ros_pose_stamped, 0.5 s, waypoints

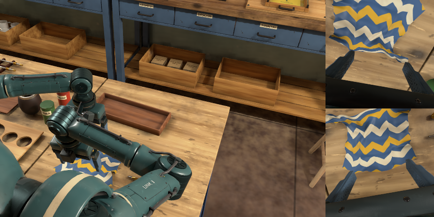R 383 1 75, 20 1 -98, 9 -100 1, 103. L 505 41 75, 0 1 -100, -6 100 1, 100. Base. Camera -148 -415 816, 74 23 -63, 33 -94 4
right_pose: {position: {x: 0.3827, y: 0.0006, z: 0.0747}, orientation: {x: -0.994, y: -0.043, z: -0.101, w: 0.001}}
right_gripper: {position: 0.1026}
left_pose: {position: {x: 0.5052, y: 0.0412, z: 0.0747}, orientation: {x: 0.028, y: -1.000, z: -0.004, w: 0.001}}
left_gripper: {position: 0.0999}
base: {forward: 0.0000, left: 0.0000, turn_left: 0.000}

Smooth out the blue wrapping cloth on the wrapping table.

right_pose: {position: {x: 0.3863, y: -0.0269, z: 0.0750}, orientation: {x: -0.982, y: -0.166, z: -0.088, w: -0.001}}
right_gripper: {position: 0.0930}
left_pose: {position: {x: 0.4996, y: 0.0611, z: 0.0756}, orientation: {x: 0.119, y: -0.993, z: -0.003, w: 0.000}}
left_gripper: {position: 0.0966}
base: {forward: 0.0000, left: -0.0002, turn_left: 0.000}
